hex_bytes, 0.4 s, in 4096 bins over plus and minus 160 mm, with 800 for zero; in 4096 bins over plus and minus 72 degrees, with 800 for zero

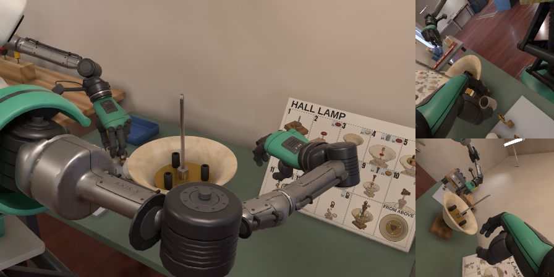R 138 511 826, -10 81 58, -62 -50 60, 28, tips 15 25 124, 24 68 125, 6 69 125, -10 40 66, -21 39 60. L -250 610 1062, 0 100 0, -66 0 75, 23, tips 15 -27 124, 23 -64 125, 6 -66 125, -10 -40 59, -21 -39 53. Base. Camera 1504, 1 47 88, 100 -1 0

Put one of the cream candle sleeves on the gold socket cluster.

800800800800800800B408008008008008008008008008008008008008008008004E169A58F800800800EB48008008008008008008008008008017F57EF7FA7F47E9800800800
